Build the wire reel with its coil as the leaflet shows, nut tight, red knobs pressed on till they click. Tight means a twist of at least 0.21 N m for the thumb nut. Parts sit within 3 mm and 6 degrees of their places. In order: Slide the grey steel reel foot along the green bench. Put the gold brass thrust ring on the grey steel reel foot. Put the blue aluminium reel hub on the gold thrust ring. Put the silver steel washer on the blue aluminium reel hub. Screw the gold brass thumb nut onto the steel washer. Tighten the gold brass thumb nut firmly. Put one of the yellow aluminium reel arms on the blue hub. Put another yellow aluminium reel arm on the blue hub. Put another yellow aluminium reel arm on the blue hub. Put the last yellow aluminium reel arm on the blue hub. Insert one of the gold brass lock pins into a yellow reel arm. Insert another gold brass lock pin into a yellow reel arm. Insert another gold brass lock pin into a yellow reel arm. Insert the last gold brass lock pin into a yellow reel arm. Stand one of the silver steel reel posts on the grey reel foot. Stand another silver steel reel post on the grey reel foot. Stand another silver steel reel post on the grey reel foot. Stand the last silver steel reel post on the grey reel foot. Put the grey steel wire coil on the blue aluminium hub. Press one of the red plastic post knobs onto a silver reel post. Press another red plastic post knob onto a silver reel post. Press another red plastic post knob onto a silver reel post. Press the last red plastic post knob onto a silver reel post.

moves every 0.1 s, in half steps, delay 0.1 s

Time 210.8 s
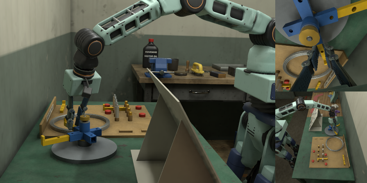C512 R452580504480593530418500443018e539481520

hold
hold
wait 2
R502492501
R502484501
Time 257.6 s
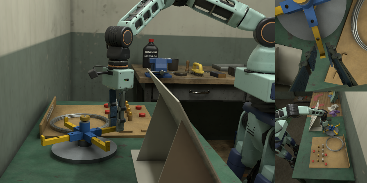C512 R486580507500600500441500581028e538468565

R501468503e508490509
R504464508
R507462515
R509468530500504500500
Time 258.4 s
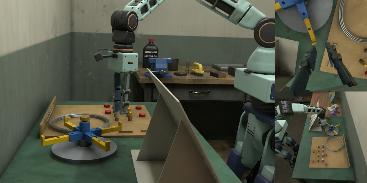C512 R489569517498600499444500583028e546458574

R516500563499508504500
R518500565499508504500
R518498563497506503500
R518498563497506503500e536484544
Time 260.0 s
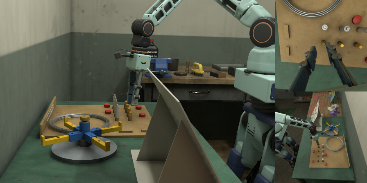C512 R498574564490599495457500590028e567452602

hold
hold
R500502500
R500508500499500502503
R498514499
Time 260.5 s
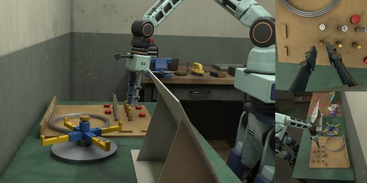C512 R498575566490599495457500590028e567452603

R498518499500502500494
R496524499
R496526499500500500492e486518504
R496522501
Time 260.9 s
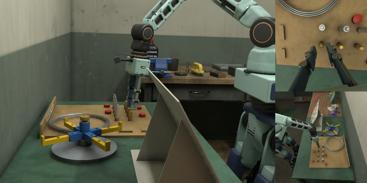C512 R497579566489599495457500591025e565454602

R497520501
R498514499
R499510497
R500506500
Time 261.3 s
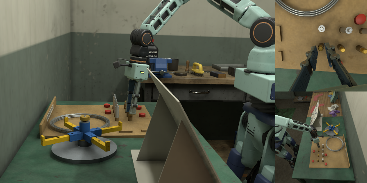C512 R497584566489599495457500590023e562457603

R500502500
hold
R500500500500500500484
hold
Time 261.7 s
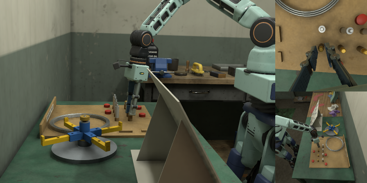C512 R497584565489599495457500590023e562457603

hold
hold
hold
hold
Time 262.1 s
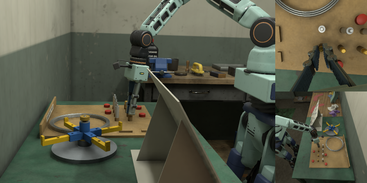C512 R497584566489599495457500590013e562458603

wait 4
R500492500
R500484500
R500476500
R500472500
R498466495
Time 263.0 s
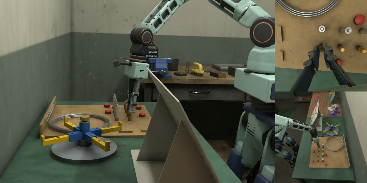C512 R497581566489599495457500590013e563456603

R496462488
R489462475e503488491
R483464463
R479464450
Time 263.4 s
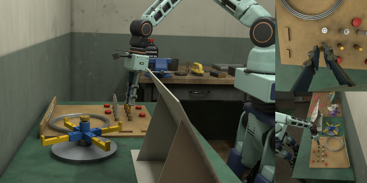C512 R496575564489599495457500590013e565452601

R477464443
R475464443
R475466443
R473466442e478502471
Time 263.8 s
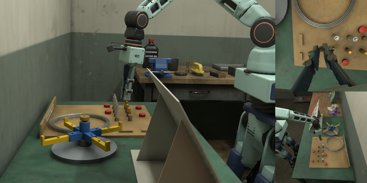C512 R492567553489599495457500590013e562450595

R471470442
R468478440
R466488440
R461492440
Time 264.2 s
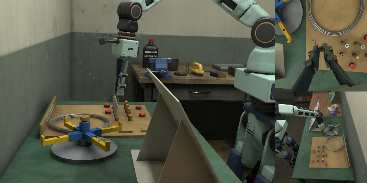C512 R485559539490599495457500590013e557451587

R461492440
R461490440e466524459
R461492440
R461492440
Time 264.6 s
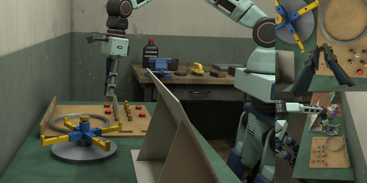C512 R476557525490599495457500590013e549455578

R463492441
R461492440
R462492438
R462492438e474534447
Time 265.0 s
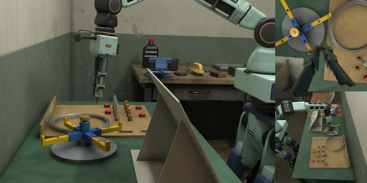C512 R468556512490599495457501590013e542461567

R464494439
R466498438
R470500435
R474502434
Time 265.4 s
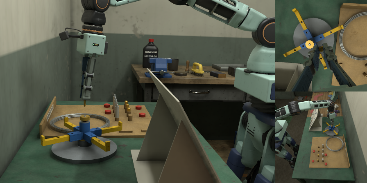C512 R460554499490599495457501590013e537469554

R475506437
R481518451
R487532470
R492540487
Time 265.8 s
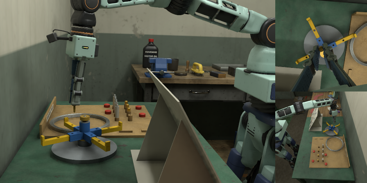C512 R455556486490599495457500590013e535478539

R497544497
R500538500
R500532500
R500526500
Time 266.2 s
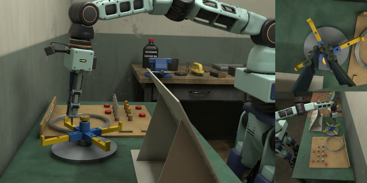C512 R454565484489599495457500590013e534483537

R501518498
R500508500
hold
hold
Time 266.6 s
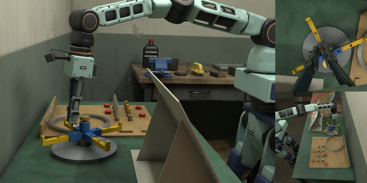C512 R454569484489599495457500590013e533485537

hold
R502500501
R504502501
hold
R500502500
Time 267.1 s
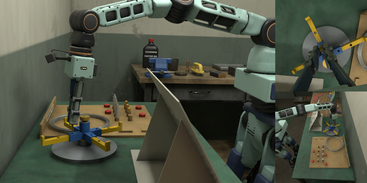C512 R454570484489599495457500590013e533485537

R500504500
R500506500
R499506502
R500506500e497510503
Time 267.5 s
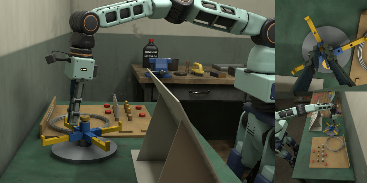C512 R454571484489599495457500590013e533485537

R500506500
R500506500
R500504500
R500506500
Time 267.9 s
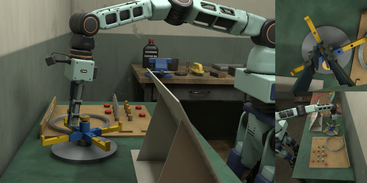C512 R454572484489599495457500590013e533486538

R500508500
R500510500
R500510500
R500510500
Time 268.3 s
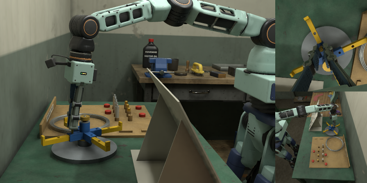C512 R454573484489599495457500590013e533487538

R500510500
R502510501
R502508501
R500506500
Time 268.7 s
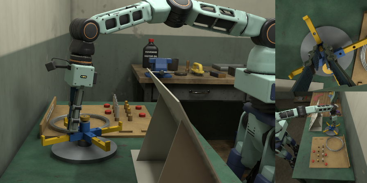C512 R454576484489599495457500590013e533488538

R500506500
R500506500
hold
hold
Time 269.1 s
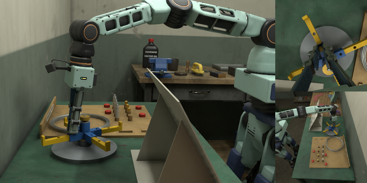C512 R454577484489599495457500590013e532489537

R500506500
R500508500
R500510500
R500512500
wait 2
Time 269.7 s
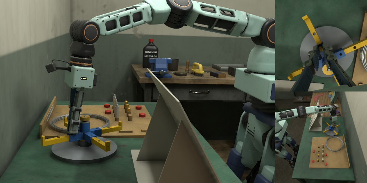C512 R454577484489599495457500590013e532489537

hold
R502508501
R502504501501500498514
R502502501501500498503
R500498500500500500507
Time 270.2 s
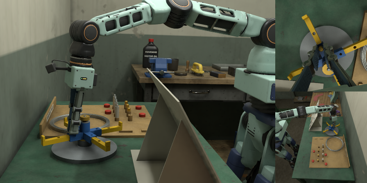C512 R454577484490599495457500590019e532489537

hold
hold
hold
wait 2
R500492500
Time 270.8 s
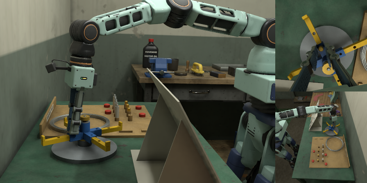C512 R454577484489599495457500590022e532489537

R501484498
R500474500
R500466500
R499456502
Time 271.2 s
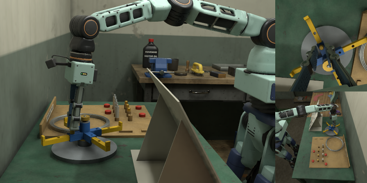C512 R454573484489599495457500590022e533487537

R501450503
R506454513500502500500
R512460527501506498504
R518474546501512498500e505464548
